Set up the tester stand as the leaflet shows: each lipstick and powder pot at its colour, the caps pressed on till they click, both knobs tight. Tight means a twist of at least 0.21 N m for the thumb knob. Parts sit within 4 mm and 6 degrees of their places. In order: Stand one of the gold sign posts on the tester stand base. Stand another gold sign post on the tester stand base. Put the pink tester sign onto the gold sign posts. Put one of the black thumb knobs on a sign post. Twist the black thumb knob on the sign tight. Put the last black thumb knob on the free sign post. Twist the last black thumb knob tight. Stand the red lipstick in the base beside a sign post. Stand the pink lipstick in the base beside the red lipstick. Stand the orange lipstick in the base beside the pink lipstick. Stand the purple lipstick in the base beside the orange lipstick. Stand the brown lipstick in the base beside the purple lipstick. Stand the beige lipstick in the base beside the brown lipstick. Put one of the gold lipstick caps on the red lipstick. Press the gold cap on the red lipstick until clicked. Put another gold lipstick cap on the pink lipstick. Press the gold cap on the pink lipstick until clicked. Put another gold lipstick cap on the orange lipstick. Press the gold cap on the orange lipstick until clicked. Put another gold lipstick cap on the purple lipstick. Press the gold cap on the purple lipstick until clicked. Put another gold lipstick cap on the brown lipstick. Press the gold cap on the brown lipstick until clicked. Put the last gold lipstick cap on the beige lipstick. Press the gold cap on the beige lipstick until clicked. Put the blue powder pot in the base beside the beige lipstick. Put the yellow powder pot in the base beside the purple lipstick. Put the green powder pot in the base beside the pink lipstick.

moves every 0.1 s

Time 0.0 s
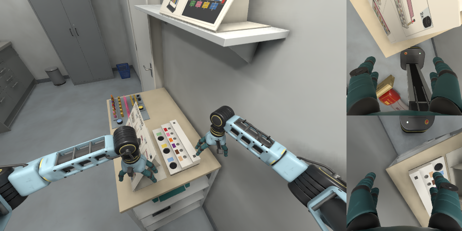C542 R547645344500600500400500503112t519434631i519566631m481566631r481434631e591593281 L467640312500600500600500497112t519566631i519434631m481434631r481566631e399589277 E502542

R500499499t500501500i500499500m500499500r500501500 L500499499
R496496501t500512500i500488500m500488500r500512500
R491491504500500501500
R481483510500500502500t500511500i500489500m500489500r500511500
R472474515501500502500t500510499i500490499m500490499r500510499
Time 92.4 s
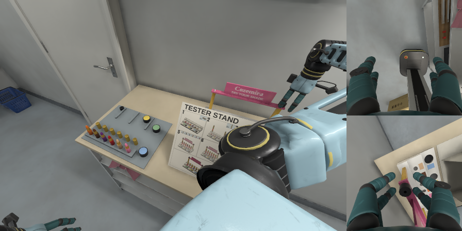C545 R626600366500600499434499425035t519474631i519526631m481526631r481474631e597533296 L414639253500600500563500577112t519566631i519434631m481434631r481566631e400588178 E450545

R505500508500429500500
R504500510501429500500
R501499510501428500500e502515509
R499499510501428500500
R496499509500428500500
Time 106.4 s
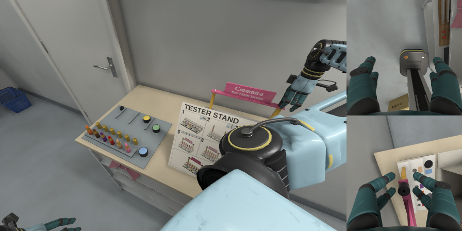C545 R626600366499600499452499412035t519474631i519526631m481526631r481473631e598534296 L414639253500600500563500577112t519566631i519434631m481434631r481566631e400588178 E450545

R503499510501428499500
R501499510501428500500
R498499510500428500500
R497499509500429500500
R495499509501433500500e500510505
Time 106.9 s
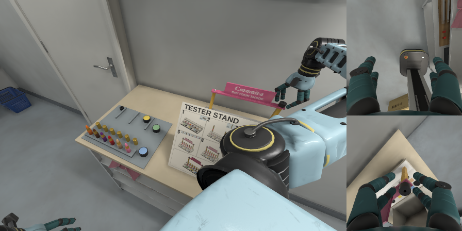C545 R626599371499600499550500413035t519474631i519526631m481526631r481474631e598539300 L414639253500600500563500577112t519566631i519434631m481434631r481566631e400588178 E450545

R496499505501451500500
hold
hold
hold
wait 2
R500500498t500509500i500490500m500490500r500510500
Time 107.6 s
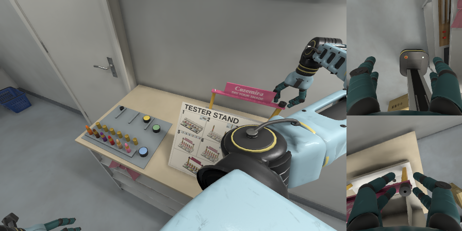C545 R626599372500600500575500434035t519474631i519526631m481526631r481474631e598541301 L414639253500600500563500577112t519566631i519434631m481434631r481566631e400588178 E450545

R501500498501500499500t500507498i500489497m500488497r500511497
R501500498501503499500t500503500i500497500m500496500r500503500
R501500497500509499500t500504501i500496501m500496501r500500501
R503499495500527500500t500508498i500488497m500486496r500513496
R504499492500547500500t500520491i500470485m500469484r500531485
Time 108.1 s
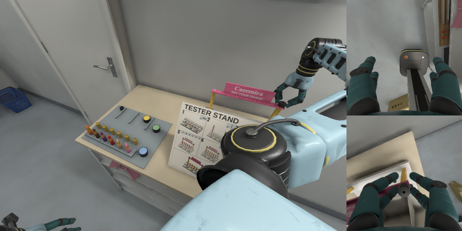C545 R626600372501600500571500430021t519481631i519518631m481520631r481479631e598540300 L414639253500600500563500577112t519566631i519434631m481434631r481566631e400588178 E450545

R505499490501563500500t500527484i500460472m500458471r500543472
R503499488500570500500t500517491i500475483m500464477r500537478e501494492
R501499487501571501500t500509495i500486491m500469482r500532482e501492491
R499499487500572501500t500507497i500489494m500472485r500529485e500491491
R497499487500572501500t500506498i500491495m500474487r500527487
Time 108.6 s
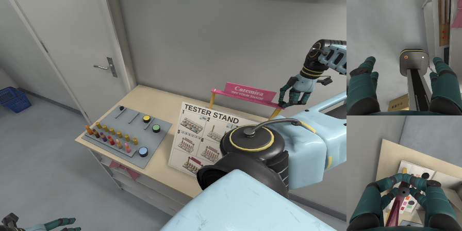C545 R627600367500600501481501402000t519492626i519503624m481517630r481481630e598537296 L413639253500600500563500577112t519566631i519434631m481434631r481566631e399588178 E450545

R494499489500572500500t500505498i500492496m500475488r500526488
R492499490500572500500t500505498i500492496m500476488r500525489
R490499492500571500500t500504499i500494497m500477490r500524490
R490499494500572501500t500503498i500495497m500479490r500522490e494485497
R489499496500568501500t500502499i500496498m500480491r500521491e494487500
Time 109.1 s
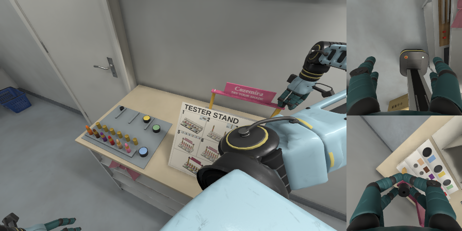C545 R624600364501600500406501465000t519491627i519503625m481517630r481481630e596530294 L414639253500600500563500577112t519566631i519434631m481434631r481566631e400588178 E450545

R492499497500549501500t500502499i500497498m500481492r500520492
R496499498500527501500
Rt500503499i500495498m500479491r500522491
hold
hold
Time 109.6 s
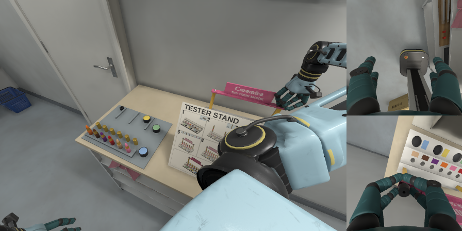C545 R622600364500600500400500508000t519491627i519504625m481518630r481481630e595527294 L414639253500600500563500577112t519566631i519434631m481434631r481566631e400588178 E450545

Rr500521491
R500499498500498500500t500501499i500498498m500482492r500519492
R500498498500496500500t500494502i500507503m500492497r500509497
R502498498501483500500t500486504i500519505m500504500r500497500
R506498499501462500500t500484504i500522506m500508501r500493501
R509499501501444500500m500508501r500492501
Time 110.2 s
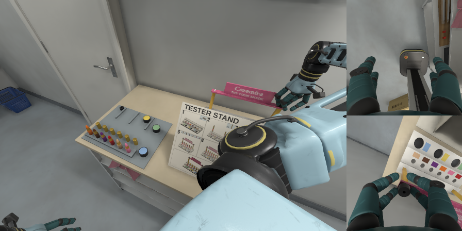C545 R623600363500600500400500491020t519480630i519516630m481521631r481479631e596528293 L414639253500600500563500577112t519566631i519434631m481434631r481566631e400588178 E450545

R510499503500433500500
R509500505500430499500m500503500r500497500
R508499507500429499500e505518507
R506499508500428499500
R504499509500428499500r500501500
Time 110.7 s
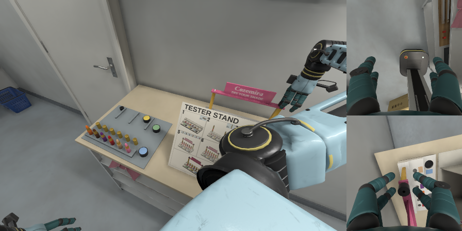C545 R627600366500600500452500412036t519474631i519526631m481526631r481473631e598535295 L414639253500600500563500577112t519566631i519434631m481434631r481566631e400588178 E450545

R502499510500428499500
R500499510501429500500
R498499510500429500500
R495499509501429500500
R495499507501440499500e501509505
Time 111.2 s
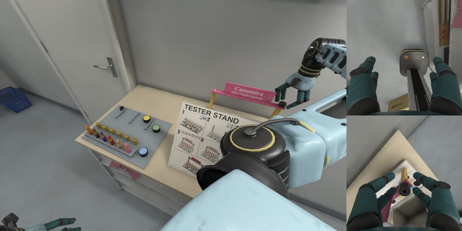C545 R627600371500600500549500413036t519474631i519526631m481526631r481474631e598539300 L414639253500600500563500577112t519566631i519434631m481434631r481566631e400588178 E450545

R496499503501462499500
hold
R499499499500495500500
hold
R500500499
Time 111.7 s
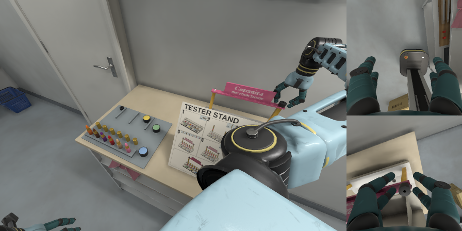C545 R626599372500600500575500434036t519474631i519526631m481526631r481474631e598541300 L414639253500600500563500577112t519566631i519434631m481434631r481566631e400588178 E450545

hold
Rt500505500i500494500m500494500r500505500
Rm500490500
R501500499t500505500m500495500r500505500
R501500499500503500500t500505500i500494500m500495500r500505500
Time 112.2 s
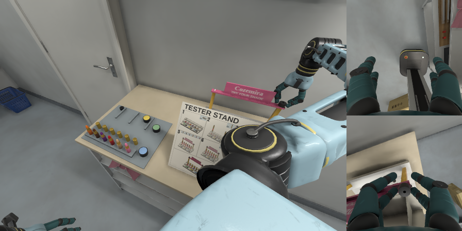C545 R626599372500600500575500434026t519479631i519521631m481520631r481478631e598541300 L414639253500600500563500577112t519566631i519434631m481434631r481566631e400588178 E450545

R501500498500509500500t500505500m500496500r500505500
R503499495500528500500t500503499i500495498m500495498r500504499
R505499492500548500500t500510496i500483493m500482493r500517494
R505499490500563500500t500516492i500473486m500471485r500528486
R503499488500570500500t500515493m500470485r500529486
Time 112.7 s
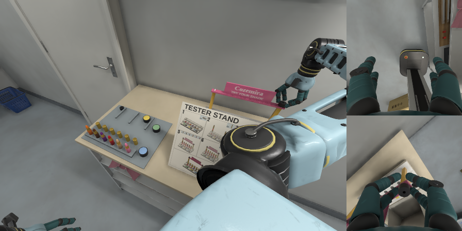C545 R627600371500600500549500413008t519487629i519510628m481518631r481481631e598539300 L414639253500600500563500577112t519566631i519434631m481434631r481566631e400588178 E450545

R501499487500572500500t500508496i500487493m500473487r500526487e501491490
R499499487500572500500t500504498i500494496m500476489r500523489e501492489
R497499487500572501500t500502499i500496498m500478490r500521491
R494499488500572501500t500502500i500497499m500480492r500519492
R492499490500572501500t500501500i500497499
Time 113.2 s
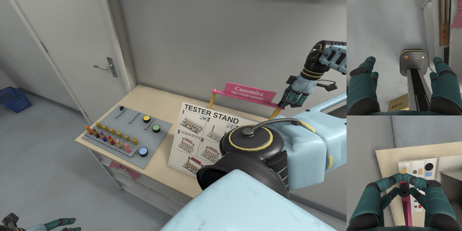C545 R627600366500600500443500418000t519491627i519503625m481518631r481482631e598535295 L414639253500600500563500577112t519566631i519434631m481434631r481566631e400588178 E450545

R490499492500572500500
R489499494500572500500i500498499m500481493r500518493
R489499496500569501500t500501499i500499499m500482493r500516493e494485500
R492499497500549501500t500501500i500499500m500483494r500516494e496491501
R496499498500527501500t500499500i500499500m500484494r500515494
